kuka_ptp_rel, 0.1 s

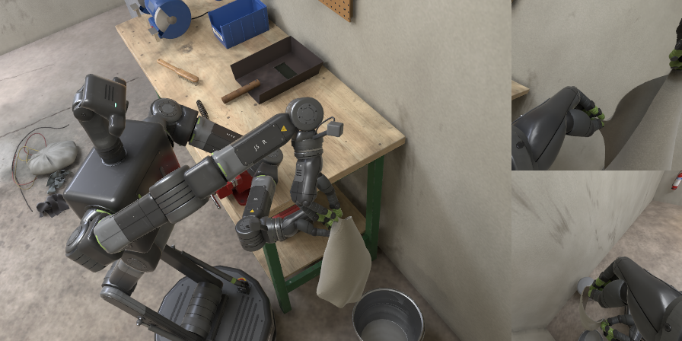R joints 126 -9 -116 38 94 -114 160, 584 -85 1319, 58 -12 -81, -42 -89 -17, 0, tips 17 40 125, 20 50 126, 2 48 126, -12 47 122, -28 49 110. L joints 60 6 -76 96 -38 -100 145, 571 -17 1145, 95 -27 -15, -30 -89 -35, 0, tips 14 -40 125, 22 -52 126, 4 -47 125, -13 -47 121, -28 -49 109. Torso joints 353. Camera 710 -629 2144, -30 58 -76, 95 28 -16

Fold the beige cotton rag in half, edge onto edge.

R: PTP_REL {A1 -0.43, A2 2.85, A3 4.16, A4 5.58, A5 -3.88, A6 0.47, A7 -0.12}
R: GRIP(0.3)
L: PTP_REL {A1 0.51, A2 1.97, A3 1.00, A4 2.64, A5 2.41, A6 0.63, A7 -2.22}
